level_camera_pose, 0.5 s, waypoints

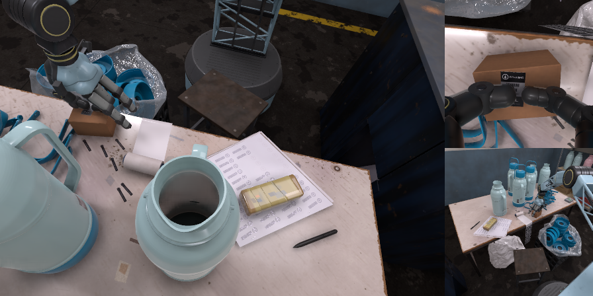R -300 567 441, 0 100 0, 99 0 -15, 5, tips 0 -16 154, 30 103 172, 0 13 157, -30 109 169. Camera 1237, 10 85 51, 99 -12 0
R425642360500600500599500485005t500500500i500500500m500500500r500500500

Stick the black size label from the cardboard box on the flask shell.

R425641361500600500599500485012t500497502i500516490m500503502r500511492
